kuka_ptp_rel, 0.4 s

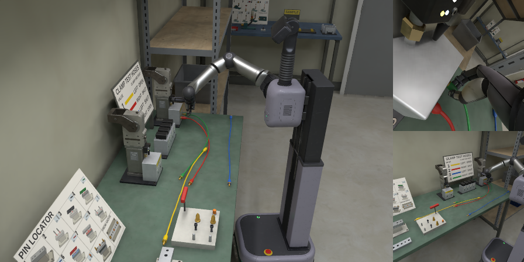R joints 118 42 36 90 87 85 -35, 506 -325 901, 5 -1 -100, -23 -97 0, 9, tips 12 28 104, 19 50 105, 5 49 105, -9 36 47. Torso joints 769. Base. Camera 563 1704 1893, -5 -88 -48, -100 5 1

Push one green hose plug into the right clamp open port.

PTP_REL {A1 -0.96, A2 -0.92, A3 0.38, A4 -2.34, A5 0.39, A6 -0.38, A7 -1.11}
GRIP(0.0)
